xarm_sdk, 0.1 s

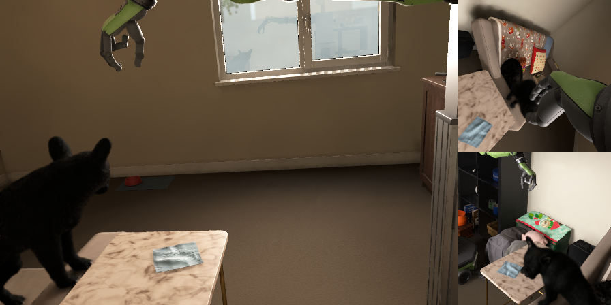R 63 -894 1178, -28 -7 -96, 36 -93 -4, 29, tips 15 25 124, 24 69 125, 6 69 125, -10 40 66. Camera 953 -524 1221, -94 -16 -29, -14 99 -10
arm.set_servo_cartesian([63.2, -894.2, 1178.0, -177.5, 16.8, 21.8])
arm.set_gripper_position(256)
arm.move_thumb(15.1, 25.0, 124.2)
arm.move_index(24.0, 69.1, 125.2)
arm.move_middle(6.1, 68.8, 125.2)
arm.move_ring(-9.8, 40.2, 66.4)

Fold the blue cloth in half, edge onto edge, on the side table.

arm.set_servo_cartesian([13.5, -891.5, 1157.2, -179.7, 10.8, 21.7])
arm.set_gripper_position(260)
arm.move_thumb(14.7, 24.5, 123.9)
arm.move_index(24.1, 69.3, 125.2)
arm.move_middle(6.0, 69.0, 125.2)
arm.move_ring(-9.8, 40.2, 66.5)
